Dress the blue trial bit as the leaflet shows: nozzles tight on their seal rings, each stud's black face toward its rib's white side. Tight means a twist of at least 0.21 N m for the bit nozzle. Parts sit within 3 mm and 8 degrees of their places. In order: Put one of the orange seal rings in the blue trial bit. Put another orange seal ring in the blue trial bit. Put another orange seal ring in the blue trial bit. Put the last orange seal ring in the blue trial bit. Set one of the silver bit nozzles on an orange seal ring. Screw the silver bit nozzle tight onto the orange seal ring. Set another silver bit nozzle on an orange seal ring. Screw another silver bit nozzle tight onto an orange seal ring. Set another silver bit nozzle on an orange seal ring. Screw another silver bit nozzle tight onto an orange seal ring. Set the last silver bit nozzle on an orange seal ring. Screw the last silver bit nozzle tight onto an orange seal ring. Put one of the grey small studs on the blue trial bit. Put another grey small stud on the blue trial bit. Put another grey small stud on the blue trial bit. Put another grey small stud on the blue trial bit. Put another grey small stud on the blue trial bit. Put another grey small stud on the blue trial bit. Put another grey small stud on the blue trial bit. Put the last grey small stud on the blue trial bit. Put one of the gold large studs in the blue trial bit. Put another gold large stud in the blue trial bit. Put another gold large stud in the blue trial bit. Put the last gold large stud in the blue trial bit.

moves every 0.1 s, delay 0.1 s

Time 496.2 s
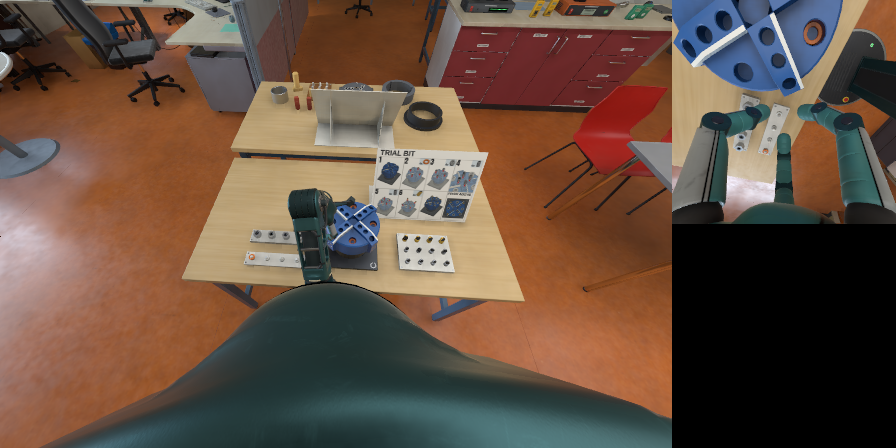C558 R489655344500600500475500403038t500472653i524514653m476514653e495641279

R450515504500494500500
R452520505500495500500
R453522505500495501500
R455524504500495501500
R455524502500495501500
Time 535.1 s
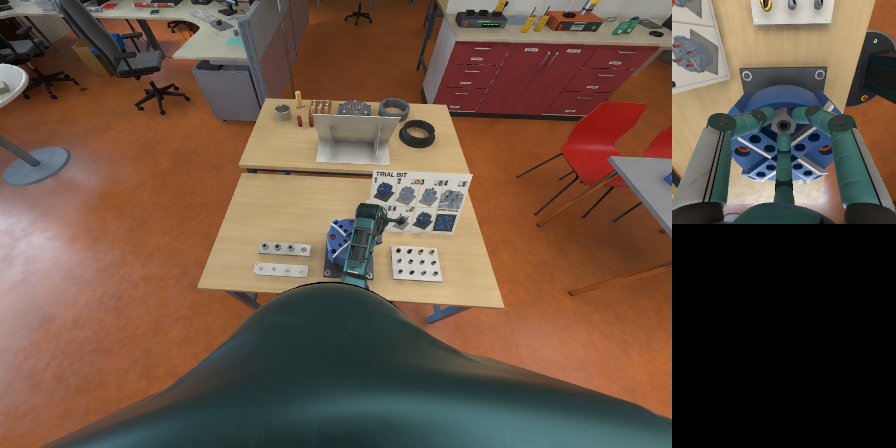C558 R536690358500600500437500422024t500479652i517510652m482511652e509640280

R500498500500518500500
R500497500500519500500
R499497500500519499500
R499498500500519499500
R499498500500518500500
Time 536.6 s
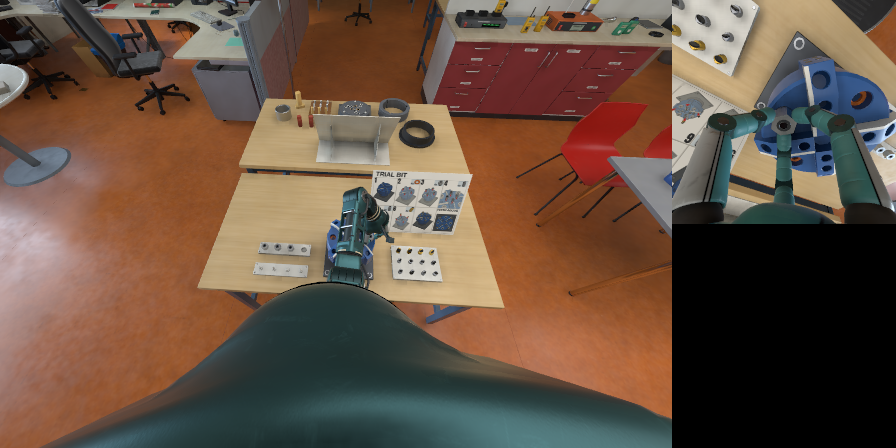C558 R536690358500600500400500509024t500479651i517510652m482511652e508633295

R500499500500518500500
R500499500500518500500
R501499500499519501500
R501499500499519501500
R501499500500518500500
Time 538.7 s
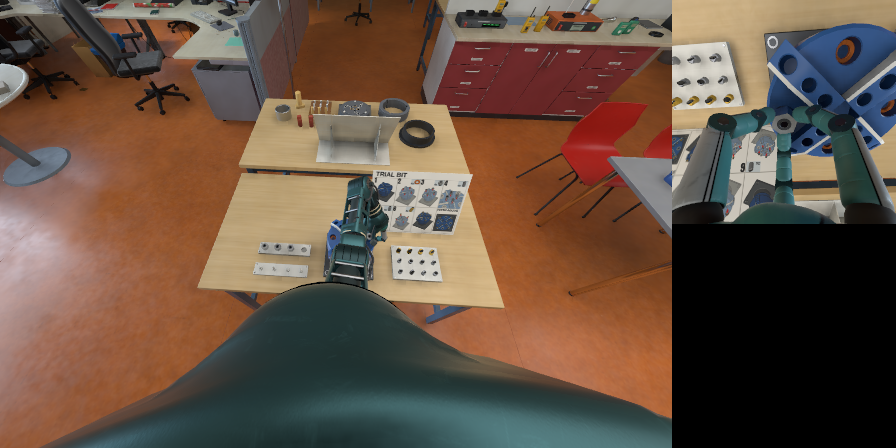C558 R536689358501600500419500559027t500478652i519511653m481511652e510627303

R500498499500482501500t500497500i501500499m497501500
R499500500500480500500t500496500i503502500m497502500
R499502499500480500500i504503500m497502500
R499501500500480500500t500497500
R500500499500480500500
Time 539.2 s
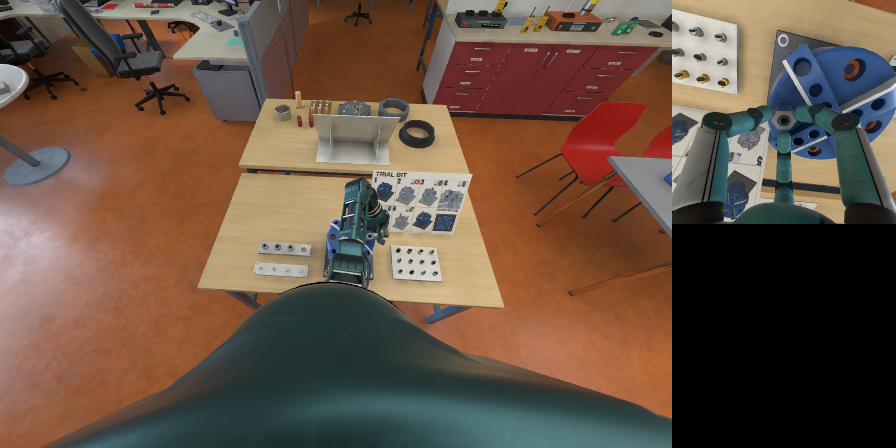C558 R536688358500600500406500535034t500474652i521512652m478513652e509630299

R500500500500480499500t500499501m499501501
R500501500500480500500
R500500501500480500500
R500500500500481500500
R500500500501481500500
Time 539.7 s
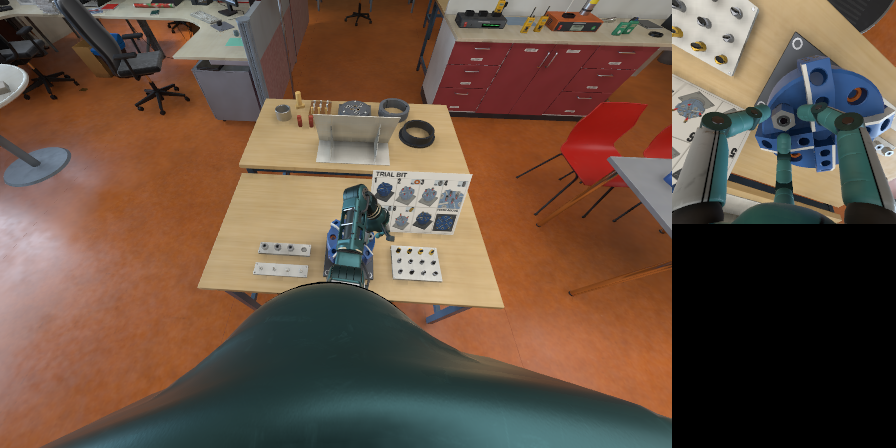C558 R536688358500600500400500500038t500473653i523513652m476514653e508634293

R500500499501481500500i501500501
R500499500500480500500
R501500500500480500500
R501500500500480500500
R501500499500481500500
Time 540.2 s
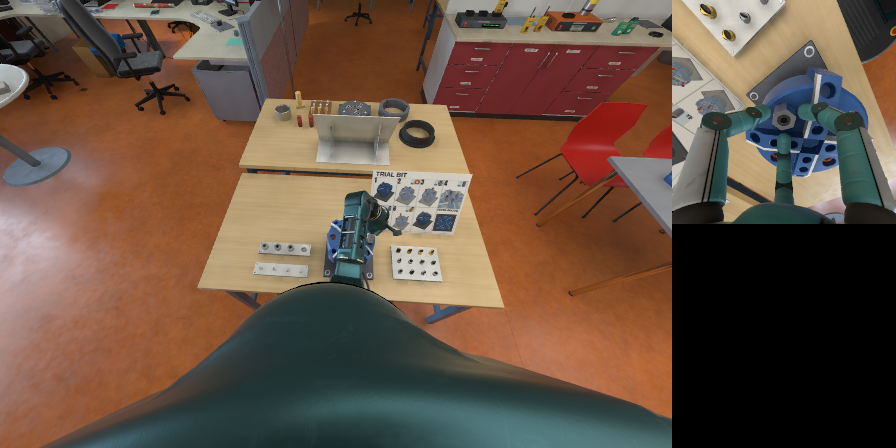C558 R536688358500600500408500462039t500473653i524514653m476514653e508638286

R500499500501481500500
R500500499501480500500
R500501499500480500500
R500502500500482500500
R500503500500486500500
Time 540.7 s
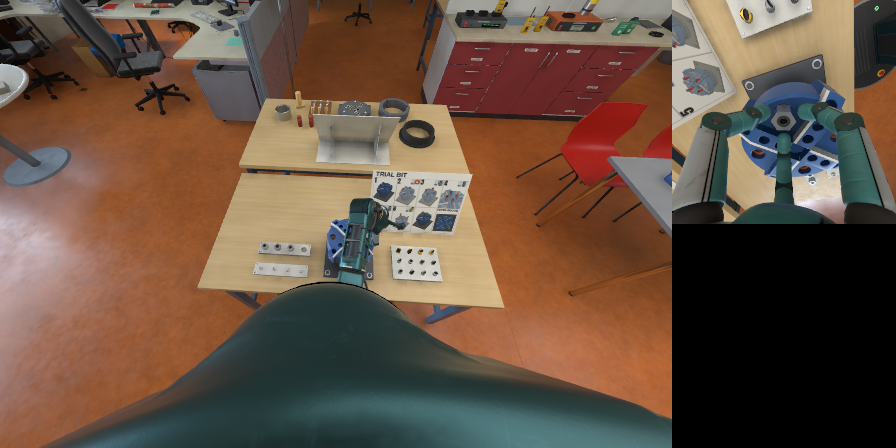C558 R536688358500600500426500433039t500473653i524514653m476514653e509640282

R500504500500490500500
R500503500500494500500
R500502500500496501500
R500501500
hold
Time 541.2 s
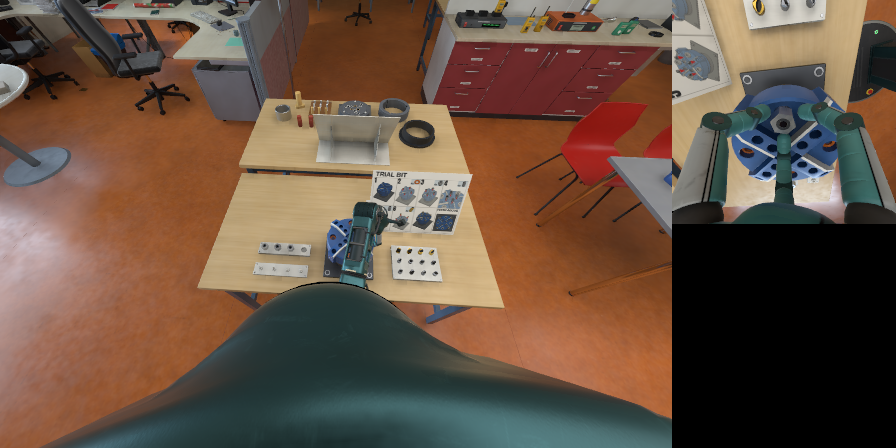C558 R536690358500600500437500423039t500473653i524514653m476514653e509640281

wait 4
R500501500
hold
hold
hold
Rt500506500i495497500m505497500
hold
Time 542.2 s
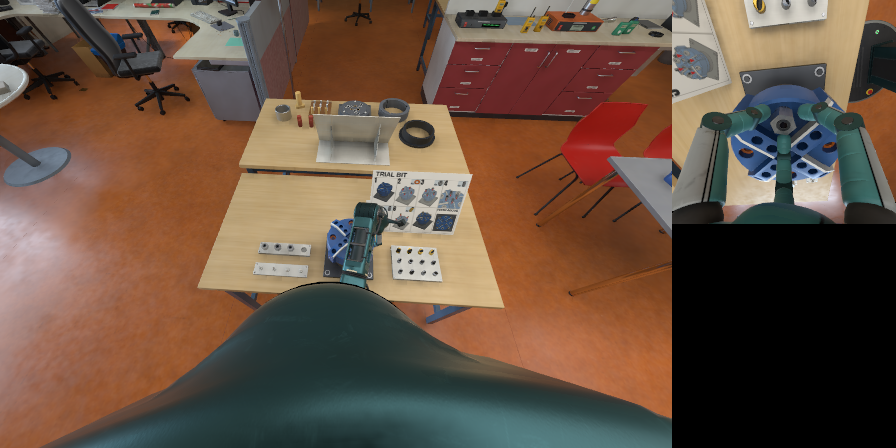C558 R536690358500600500436500423038t500473653i524514653m476514653e509640281

Rt500506500i495497500m505497500
Rt500506500i495497500m505497500
Rt500501499i495497499m501499499
Rt500500499i497498499
Rt500508497i492495496m510494496
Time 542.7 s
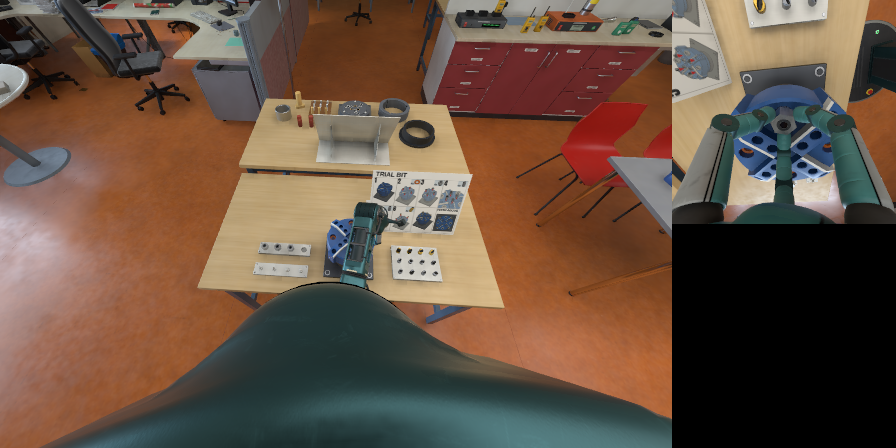C558 R536690358500600500436499423027t500478653i518510653m480512653e509640281

Rt500514495i486492493m517490493
Ri486492493m516490493
Rm515491492
Rm515491492
R500499499500502500500
R500499500500506499500
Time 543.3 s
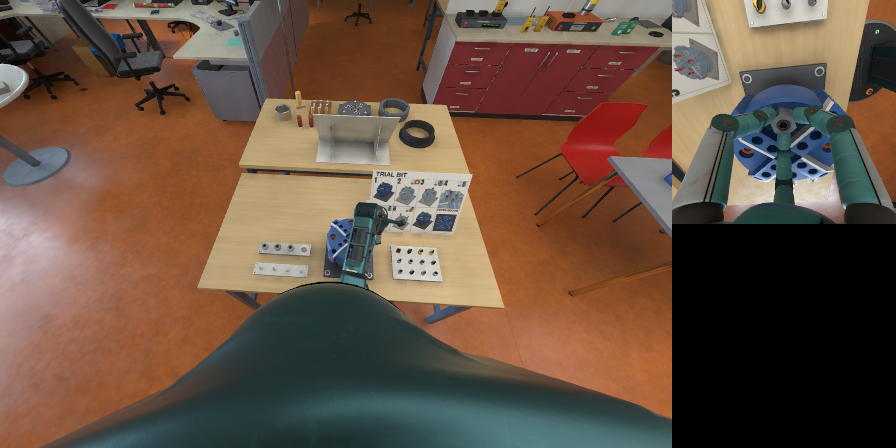C558 R536690358499600500436500423024t500480653i517510653m482511653e509640281

R500500500500511499500
R500499499500515500500t500513494i485491492m516490491
R500499499500518500500m517490491
R500500500500519500500t500514493i484491491m517489490
R500500499500520500500t500515493i483490490m519489490
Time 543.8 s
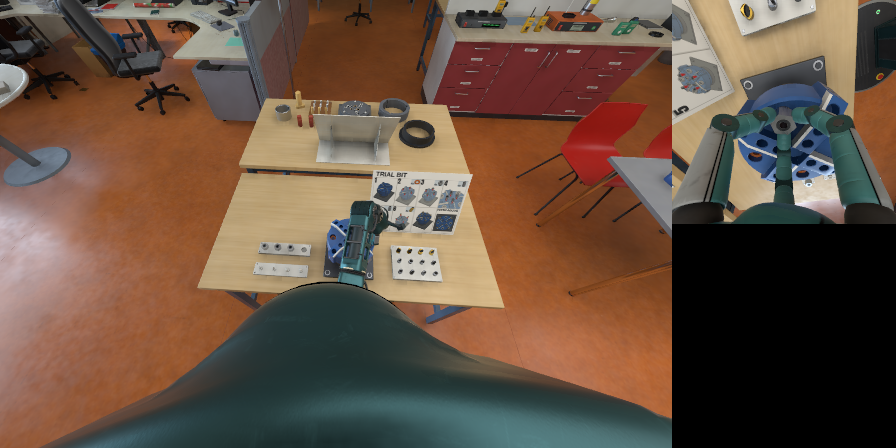C558 R536690358500600500420500440023t500480653i517510653m482511653e508639283

R500500499500520500500
R500500500500520500500
R500500500500519500500t500516493i482490490m519488489
R500500500499519500500
R500499500499519500500
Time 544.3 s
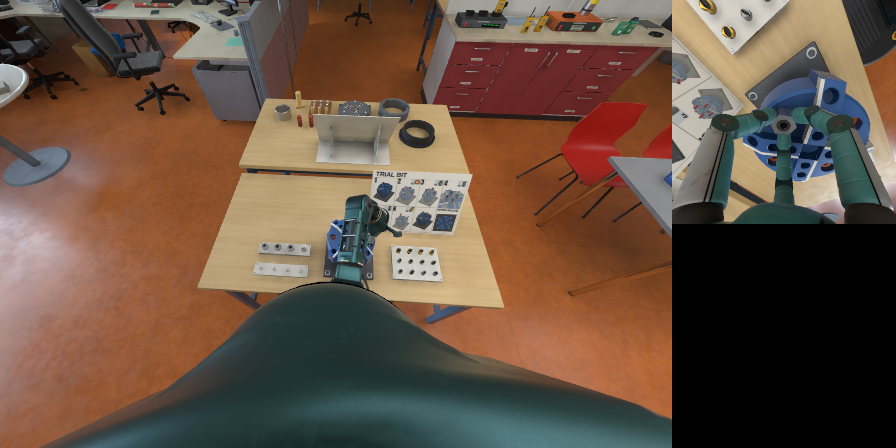C558 R536690358500600501404500471023t500481653i516509652m482510653e508637288

R500500500500520500500
R500500500500520500500
R500500500500519500500
R500500501499519500500t500514493i484491491m517489490
R500500501499520500500t500511495i487492493m514490492
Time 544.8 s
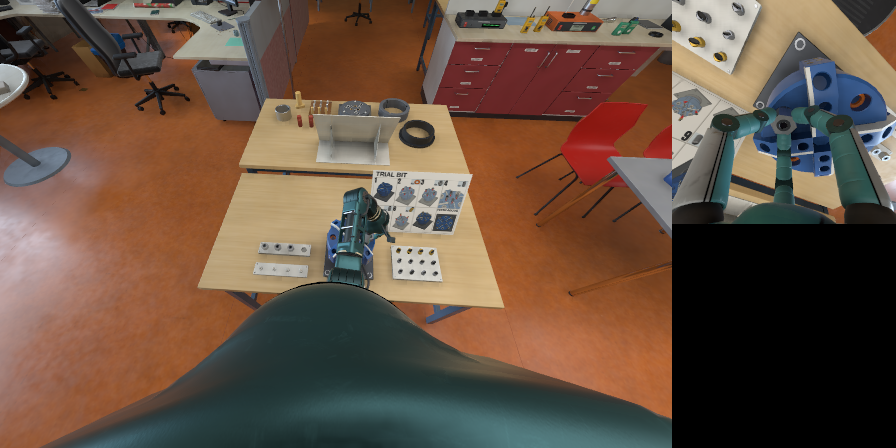C558 R536690358500600501400500505023t500481653i516510652m482510653e508633294

R501500501500520500500m514490493
R501500501500519500500t500512494i486492492m515490492
R501500501500519500500t500514494i484490491m517489491
R501500501500519500500t500515493i482489490m519488490
R501500501500520500500t500516493i481489489m520487489
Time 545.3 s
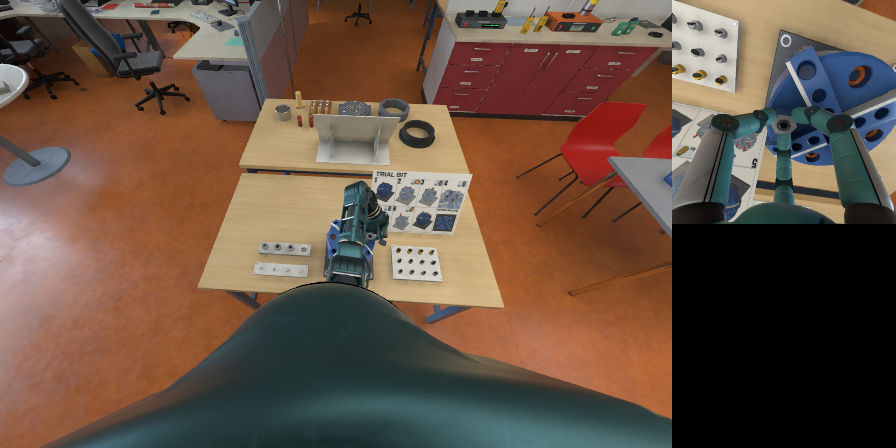C558 R536690358500600500407500536023t500481652i517510652m482510653e509630299

R501500501500518500500m520487489
R501500501500515500500m519487489
R501500501500511500500m519487489
R501500501500508501500m519487489
R501500501500505501500m519487489
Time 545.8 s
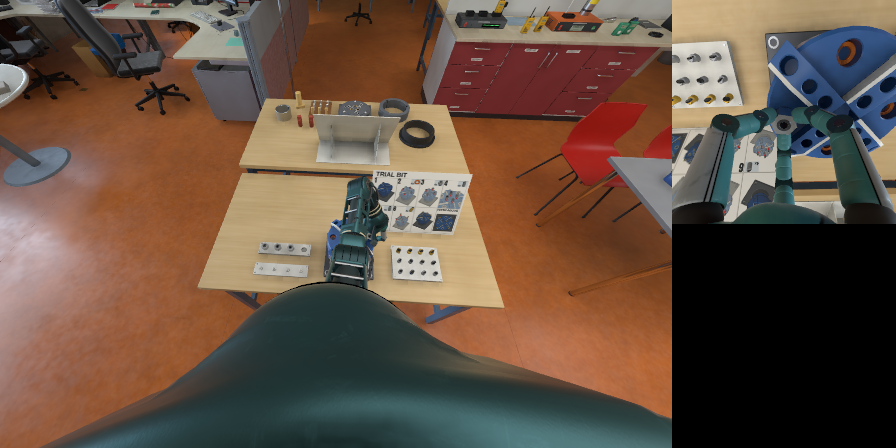C558 R536690358500600500422500562023t500481652i517510652m482510653e511626305

Rm519487489
Rm519487489
Rm519487489
Rm519487489
Rm519487489
Rm519487489
Rm519487489
Rm519487489
Rm519487489
Rt500509496i489494494m511493494
R501499501t500501500i499499500m501499500
R501497501500497500500t500499500i501500500m499500500
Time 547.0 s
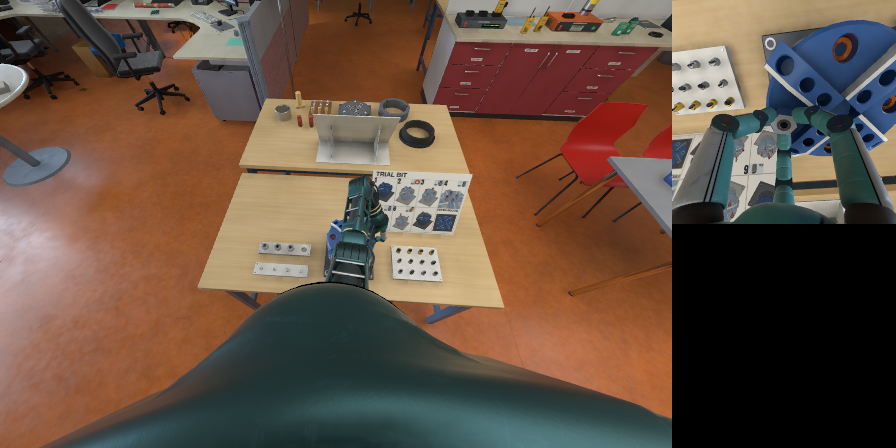C558 R536690358500600500424500565024t500480653i518510653m482511653e511625305

R500495500500493500500t500499500i501501500m499501500
R500494500501488500500t500498499i501500499m499501499
R499497499500484500500t500498499i501501499m498501499
R499499499500482500500t500493499i505503499m495503500
R500500500500481500500t500494500
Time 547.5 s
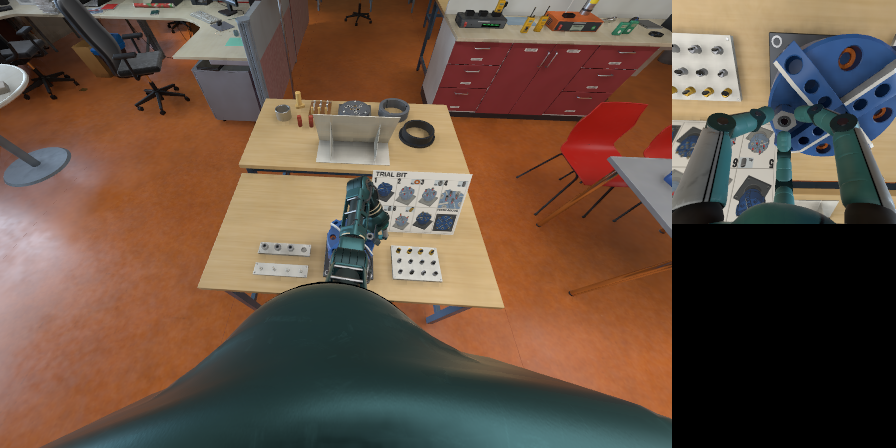C558 R536688358500600500412500547032t500476652i521512652m479512652e510628301

R500500500500480500500i503502500
R500500500500480500500
R500501499500481500500
R500501500501481500500
R500501500501481500500
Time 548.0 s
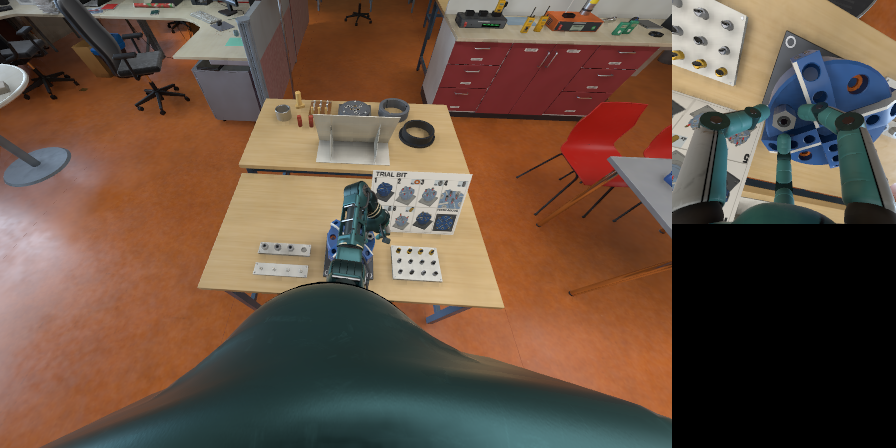C558 R536689358500600500401500514040t500472652i524514652m475514653e508633295

R500500500500481500500
R500500500500481500500
R500500500500481500500
R500500500500481500500
R500500500501481500500
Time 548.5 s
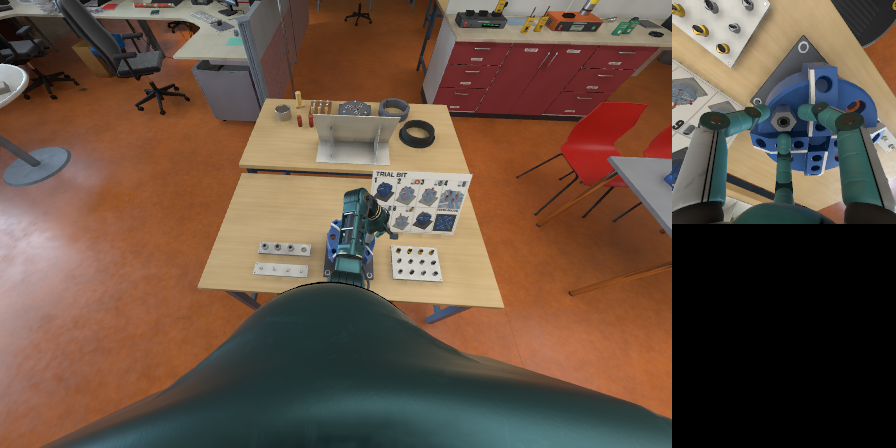C558 R536689358500600500402500480040t500472652i524514652m475514653e508636290

R500500499501481500500
R500500500500481500500
R500500500500481500500
R500500500500481500500
R501501500500481500500
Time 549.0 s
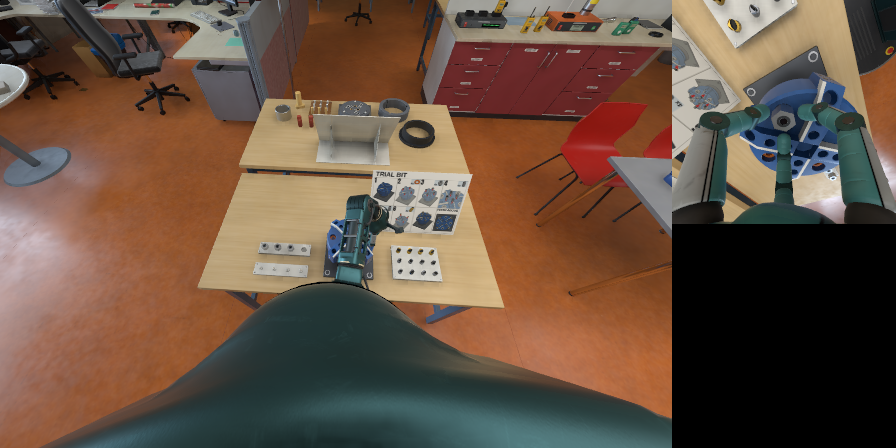C558 R536689358500600500414500448040t500472652i524514652m475514653e508639285

R501500500501481500500
R500500500501481500500
R500500499500481500500
R500501500500481500500
R500501500500482500500
